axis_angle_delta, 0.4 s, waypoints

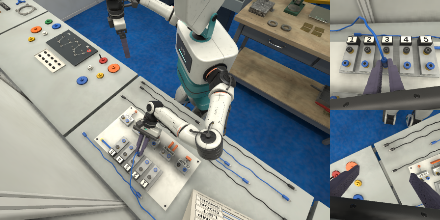R 418 -137 1176, 0 0 -100, 0 100 0, 128. L 484 347 925, 48 44 -76, 68 -74 0, 14. Base. Camera 430 606 1767, -15 -47 -87, -96 29 0

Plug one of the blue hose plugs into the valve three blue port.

right position: 0.0 0.0 0.0
left position: -0.1 -0.2 -0.5; rotation: -0.70 0.68 0.23 0.8; gripper: 0.0
base: 0.0 0.0 0.0
